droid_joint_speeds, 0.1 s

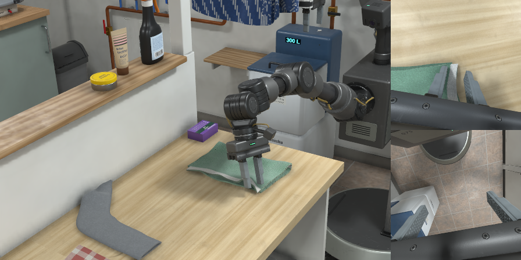R joints 159 -6 -121 67 66 106 -57, 313 51 207, 0 0 -100, 0 100 0, 110. L joints 163 51 91 40 -5 78 65, 80 923 30, -29 19 -94, 40 92 6, 32. Torso joints 369. Camera -604 2133 879, 52 -73 -44, -82 -57 -4

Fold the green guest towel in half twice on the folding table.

[0.00, 0.01, -0.01, 0.01, 0.01, -0.01, 0.00, 0.00, 0.04, -0.21, -0.04, 0.19, -0.01, 0.02, -0.04, 0.71, 0.000]
